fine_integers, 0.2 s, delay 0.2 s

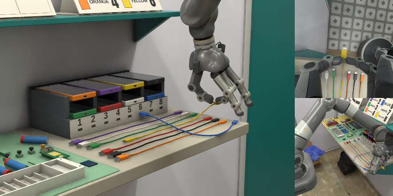R 641 -36 34, -2 -27 -96, -99 -11 5, 8, tips 0 -17 158, 30 95 176, 0 15 160, -30 95 176. Camera -204 1061 352, 70 -68 -22, -70 -72 -1
64138,-3630,3409,21820,-19329,2435,850,0,-1708,15771,3034,9494,17627,0,1472,15959,-3034,9531,17643

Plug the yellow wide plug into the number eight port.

65483,-1044,3992,26176,-13811,3225,0,0,-800,15282,3034,9482,17636,0,74,15161,-3034,9489,17662
